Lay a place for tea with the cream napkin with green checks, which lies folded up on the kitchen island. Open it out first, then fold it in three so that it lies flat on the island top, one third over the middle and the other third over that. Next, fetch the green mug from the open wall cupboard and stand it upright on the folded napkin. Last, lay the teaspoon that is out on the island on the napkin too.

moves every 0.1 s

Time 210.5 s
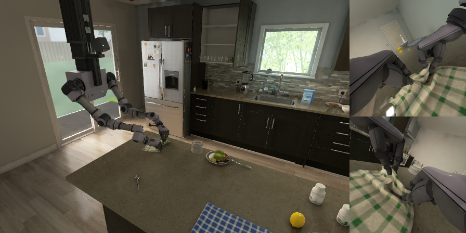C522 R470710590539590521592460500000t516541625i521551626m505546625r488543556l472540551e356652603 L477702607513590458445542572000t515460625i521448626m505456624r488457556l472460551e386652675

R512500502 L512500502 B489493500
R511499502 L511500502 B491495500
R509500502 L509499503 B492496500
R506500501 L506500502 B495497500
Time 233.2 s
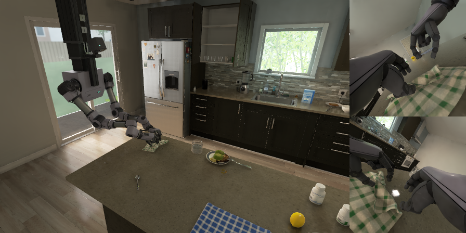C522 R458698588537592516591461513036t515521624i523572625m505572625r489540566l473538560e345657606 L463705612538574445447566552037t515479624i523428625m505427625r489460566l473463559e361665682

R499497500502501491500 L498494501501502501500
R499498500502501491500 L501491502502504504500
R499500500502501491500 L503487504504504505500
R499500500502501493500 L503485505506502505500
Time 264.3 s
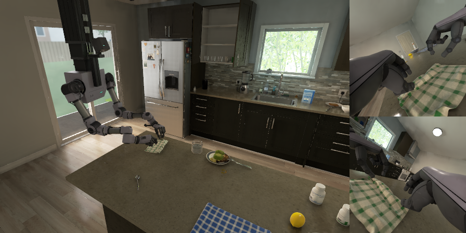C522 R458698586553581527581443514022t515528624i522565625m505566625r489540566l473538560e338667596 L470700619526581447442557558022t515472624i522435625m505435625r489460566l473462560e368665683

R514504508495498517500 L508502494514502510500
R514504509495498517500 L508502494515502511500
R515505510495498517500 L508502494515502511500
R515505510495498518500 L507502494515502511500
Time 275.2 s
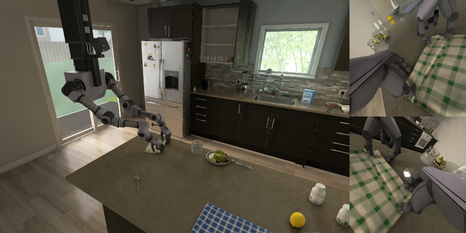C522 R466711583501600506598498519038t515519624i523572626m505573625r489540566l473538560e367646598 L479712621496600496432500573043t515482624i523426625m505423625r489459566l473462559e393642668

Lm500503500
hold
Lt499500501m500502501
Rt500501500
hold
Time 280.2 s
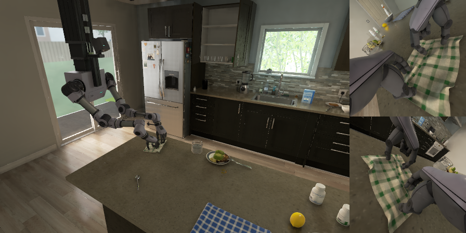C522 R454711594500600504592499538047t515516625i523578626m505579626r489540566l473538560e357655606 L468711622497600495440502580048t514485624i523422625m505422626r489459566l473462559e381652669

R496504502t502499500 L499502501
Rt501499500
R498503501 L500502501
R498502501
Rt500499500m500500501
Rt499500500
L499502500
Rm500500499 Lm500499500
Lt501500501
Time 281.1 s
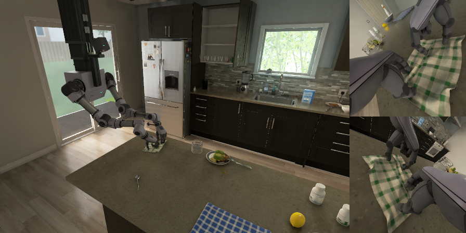C522 R454711594500600504592498538048t516515625i523578626m505579626r489540566l473538560e357655606 L468712622497600495440502580048t515485624i523422625m505422625r489459566l473462559e382652669

hold
hold
Rt499500500
Rm500499501 B496504496
Rt499500499 Lt500500499 B488513488
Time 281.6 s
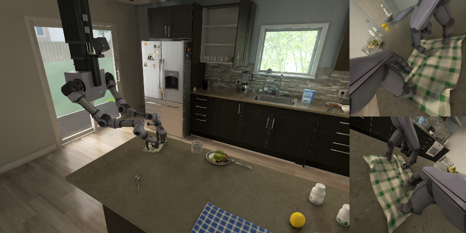C522 R453711594499600504593499538048t515515625i523578626m505579625r489540566l473538560e356655606 L468711621497600495440502580048t515485625i523422625m505421625r489459566l473462559e382652669

B479521481
Lm500501500 B477524479
Lm500501500 B483518484
hold
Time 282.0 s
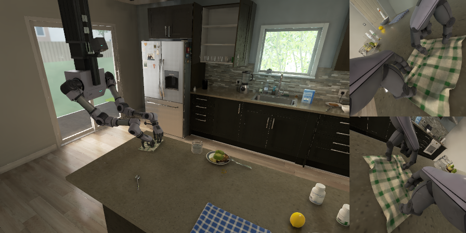C522 R444712598500600505594498533048t515515624i523578626m505578625r489540566l473538560e348655615 L461712625497600496444502583047t515484624i523422625m505421625r489459566l473462559e377652677

hold
B500499500
Rm500501500
B498502498
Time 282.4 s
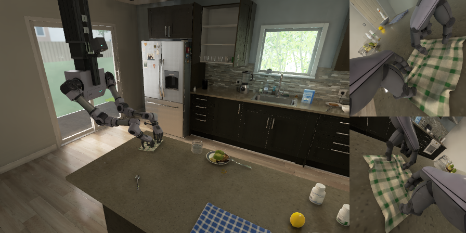C522 R444712597500600504595499533048t515515624i523578626m505578625r489540566l473538560e348655615 L460712624497600496445502583048t515484624i523422625m505422625r489459566l473462559e377652677

Lt500501501 B498502498
B497503498
B497503497
L498502501 B497504496
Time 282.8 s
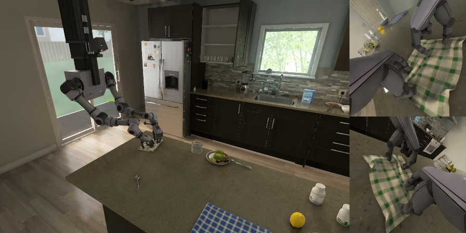C522 R442712598500600504595499532048t515515624i523578626m505578625r489540566l473538560e347655616 L459711624497600496445502584047t515484625i523422625m505422625r489459566l473462559e376652678

B496504496
B496504497
B495504496
B495505495
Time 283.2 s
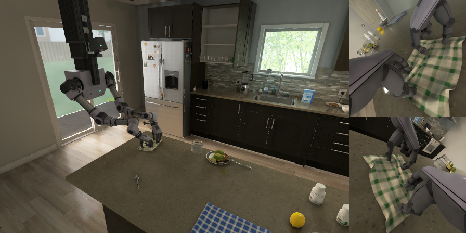C522 R441712599500600504595499531048t515515624i523578626m505579625r489540566l473538560e345655618 L458711625497600496446502584048t515484625i523422625m505422625r489459566l473462559e375652679

B495506495
Lt500502500 B494506495
B494506494
B494506494
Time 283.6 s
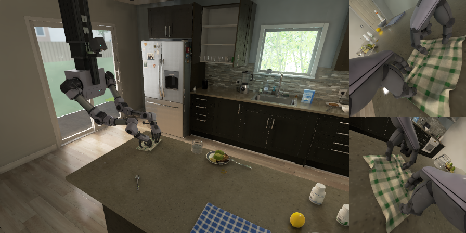C522 R438712600500600504596499529048t515515624i523578626m505579625r489540566l473538560e343655621 L455711626496600496448502585048t515485625i523422625m505422625r489459566l473462559e374652681

B494506494
B493507494
B493507493
B493507493
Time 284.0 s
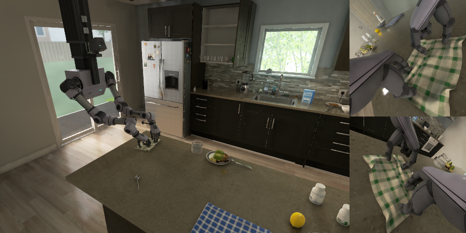C522 R435712601500600505596499527048t515515624i523578626m505579625r489540566l473538560e341655624 L453712627496600496449502586048t515485625i523422625m505422625r489459566l473462559e373652683

Lt501501499 B493507493
B492508493
B492508493
Rm500500501 Lt500499500m500499500 B492508493
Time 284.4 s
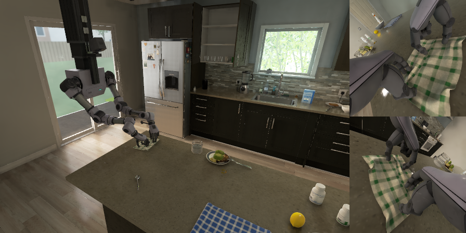C522 R432712603500600504597499525048t515515624i523578626m505579625r489540566l473538560e338655627 L450712628497600496451502587049t515486624i523422625m505422625r489459566l473462559e371652686

B492508493
B492508493
Lt500500501 B492508493
B492508492
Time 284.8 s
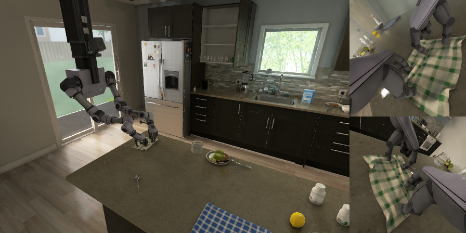C522 R428711604500600504597499523048t515515624i523578626m505579626r489540566l473538560e335655631 L448712629496600496453502588048t515484624i523422625m505421625r489459566l473462559e369652689

Lm500501501 B492508492
Rm500499500 B493508493
Lm500501500 B493507493
B492507493
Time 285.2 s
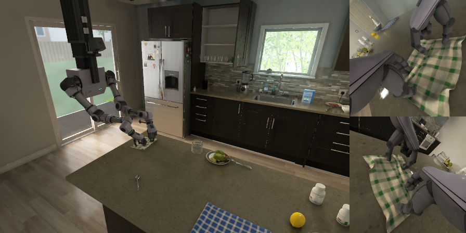C522 R425712606501600504598499521048t515515624i523578626m505578625r489540566l473538560e332655635 L445711630496600496455502589047t515484625i523422625m505422625r489459566l473462559e368652692

Lt500501500 B492508493
B493508493
Lt500502500 B493507493
B493507494
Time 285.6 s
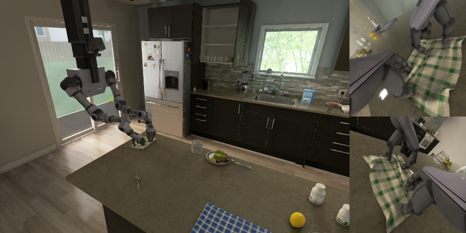C522 R423712607501600504598499519048t515515624i523578626m505578625r489540566l473538560e330655638 L443712631496600496457502590047t515484624i523422625m505422625r489459566l473462559e367652695

B493507494
Lm500499500 B494506494
B494506494
B494506495
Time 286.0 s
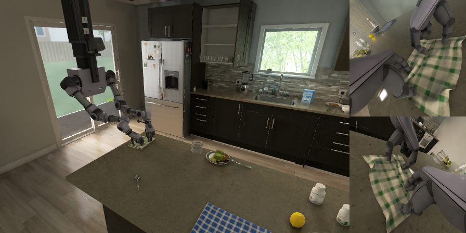C522 R419712609501600504599499517048t515515624i523578626m505578625r489540566l473538560e328655641 L440712632496600496459502591048t515485624i523422625m505421625r489459566l473462559e366652698

B494506495
B495505495
Rm500501501 B496505495
Lm500501500 B496504496
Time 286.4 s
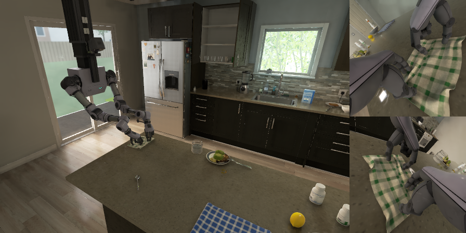C522 R418712610501600504599499516048t515515624i523578626m505578625r489540566l473538560e326655644 L438712633496600496460502592049t515485624i523422625m505421625r489459566l473462559e365652700

B496504496
B496503497
B497503497
Rm500500499 B497503498
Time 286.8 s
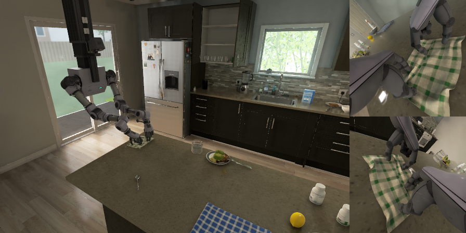C522 R416711611501600504599499515048t515515624i523578626m505579626r489540566l473538560e325655646 L437712634496600496461502592048t515485624i523422625m505422625r489459566l473462559e364652701

Lt501501500 B498503498
B498502498
R499501500t501500501m500500501
hold
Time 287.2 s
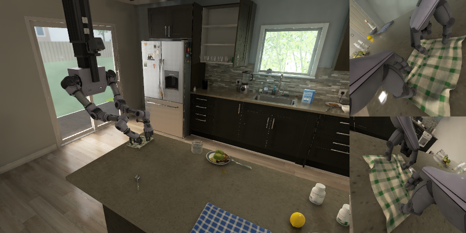C522 R415712611501600504599499514048t515515624i523578626m505579625r489540566l473538560e325655647 L437712635496600496461502592048t515485624i523422625m505422625r489459566l473462559e364652702

B499501499
B496504496
B488512489
Rm500499500 Lm500499500 B478523479
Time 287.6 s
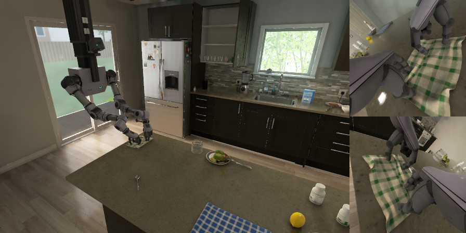C522 R412711613501600504599499512048t515515625i523578626m505579625r489540566l473538560e323655649 L434712635496600496463502593049t515485624i523422625m505422625r489459566l473462559e363652704

Lt500500501 B471530473
B470531472
B477524478
Lt500501500 B488513488
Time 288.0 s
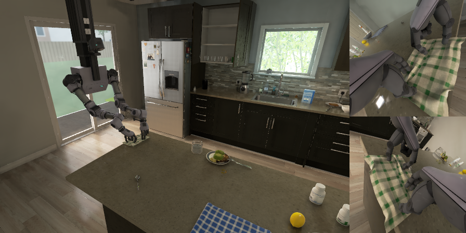C522 R402712621501600504600499505047t515516625i523578626m505578625r489540566l473538560e315655663 L425711642496600497470501595047t515484625i523422625m505421625r489459566l473462559e360652715

hold
hold
Rt499499499
hold
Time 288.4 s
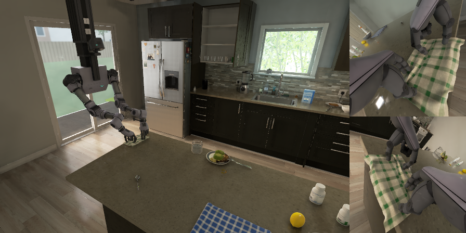C522 R402712621501600504600499505047t515515624i523578626m505578625r489540566l473538560e315655664 L425712642496600497470501595049t515486625i523422625m505421625r489459566l473462559e360652715

hold
R499500500m500501501 L499500500500500500500t500499499
hold
Rt500500501 L499500500m500501500
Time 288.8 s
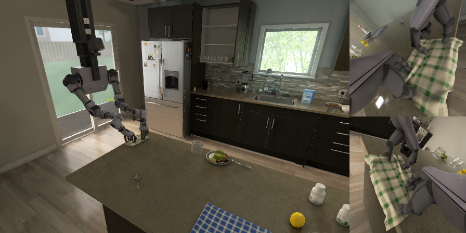C522 R402711621501600504600499505048t515515624i523578626m505578626r489540566l473538560e315655664 L425712642495600497470501595048t515485624i523422625m505421625r489459566l473462559e360652715

R501501500 L498500501
Rm500501500 L497500502
Lt500500501
L499500501
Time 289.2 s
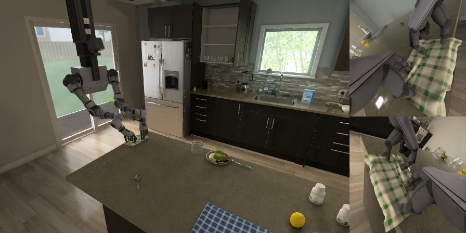C522 R402712621501600504600499505048t515515625i523578626m505578625r489540566l473538560e315655664 L424711642496600497470501595048t515485624i523422625m505422625r489459566l473462559e359653716

hold
R500497500 L499497501
R500493500 L500494500
R501489500 L500489500
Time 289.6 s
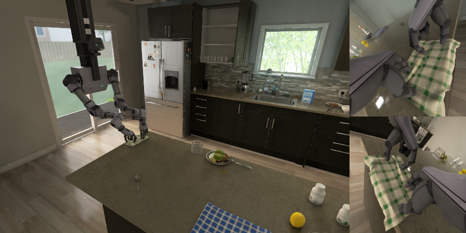C522 R402710621501600504600499505049t515515625i523578626m505579626r489540566l473538560e315655665 L424710642495600497470501595048t515485625i523422625m505422625r489459566l473462559e358653716

R501486500 L501485500
R500487500m500499500 L500487500
R500490500 L500491500
hold
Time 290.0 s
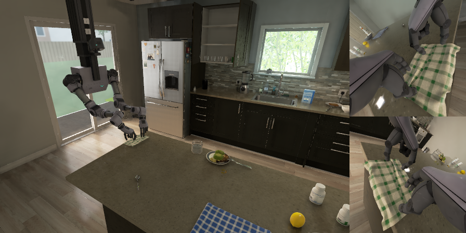C522 R402705621501600504600499505048t515515625i523578626m505578626r489540566l473538560e316655665 L424705642496600497470501595048t515485625i523422625m505422625r489459566l473462559e357653715

R500498499 L500498500
hold
hold
hold
B494496503
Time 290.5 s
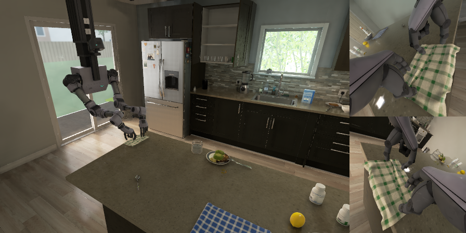C522 R402705620501600504600499505048t515515625i523578626m505578626r489540566l473538560e316655665 L424704642496600497470501595048t515485625i523422625m505422625r489459566l473462559e357653715

B482488510
B469479517
B461474522
B457472524
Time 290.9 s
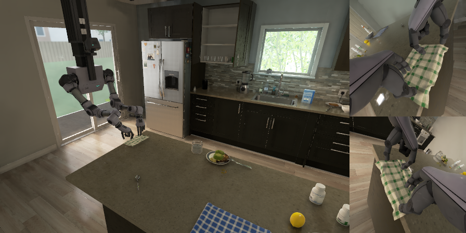C522 R393705626500600504600499509048t515515625i523578626m505578626r489540566l473538560e305655667 L414705649495600497466501594048t515485625i523422625m505422625r489459566l473462559e344653719

B460474522
B470480516
B484489509
hold
